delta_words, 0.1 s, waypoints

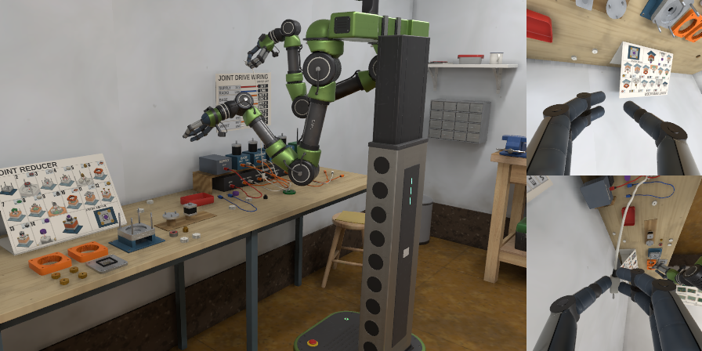R -59 6 2157, -63 75 -20, 55 25 -79, 6, tips 0 -12 145, 12 12 146, -12 11 146. L -280 273 1770, -78 60 16, -36 -23 -90, 25, tips 0 21 145, 12 -21 146, -12 -20 146. Base. Camera 1443, 0 24 97, 100 0 0

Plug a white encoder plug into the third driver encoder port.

R right 10 away 5 close 6t500513494i500491496m500487494 L right 1 tipaway 0 open 1t500501500i500500500m500499500 B500499500
